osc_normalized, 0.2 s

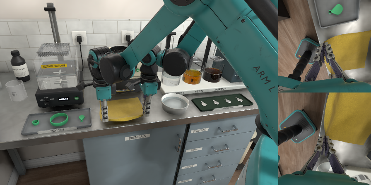R 498 -144 942, 0 0 -100, 71 -71 0, 1. L 619 -20 942, 0 0 -100, 71 -70 0, 2. Camera 215 415 1427, 42 -74 -53, -85 -52 4

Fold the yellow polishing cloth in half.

[-0.004, 0.000, 0.174, 0.000, 0.000, 0.000, 1.00, -0.008, -0.004, 0.184, 0.000, 0.000, 0.000, 1.00]
